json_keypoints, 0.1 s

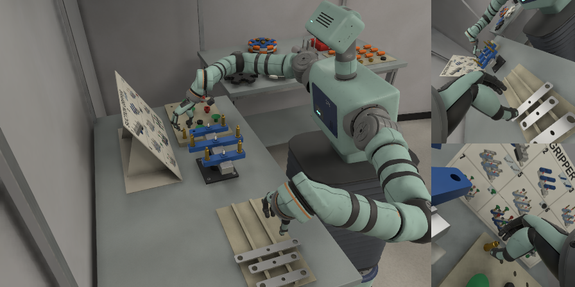R 602 -182 54, 0 0 -100, 99 12 0, 28, tips 13 19 104, 18 60 105, 3 60 106. L 439 421 144, 0 0 -100, -13 99 0, 44, tips 13 -11 105, 17 -67 106, 3 -68 105. Base. Camera 656 911 750, -13 -80 -58, -98 18 -3
{"right": {"points": [601.8, -181.6, 173.6, 577.8, -185.0, 53.7, 625.5, -179.1, 53.6], "thumb": [12.7, 19.2, 104.5], "index": [17.7, 60.0, 105.0], "middle": [2.9, 59.7, 105.6]}, "left": {"points": [438.5, 420.8, 263.5, 435.0, 452.3, 143.5, 443.0, 389.2, 143.6], "thumb": [13.0, -11.0, 104.8], "index": [17.5, -66.8, 105.6], "middle": [3.0, -67.5, 105.3]}, "base": [0.0, 0.0, 0.000]}

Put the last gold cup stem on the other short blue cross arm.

{"right": {"points": [601.7, -181.5, 162.3, 577.4, -184.8, 42.3, 625.6, -178.9, 42.3], "thumb": [13.1, 19.1, 104.4], "middle": [3.0, 59.8, 105.6]}, "left": {"points": [438.7, 420.5, 263.4, 435.2, 452.4, 143.5, 443.2, 388.9, 143.4], "thumb": [13.1, -11.0, 104.8], "index": [17.4, -66.5, 105.6]}, "base": [0.1, -0.2, 0.000]}
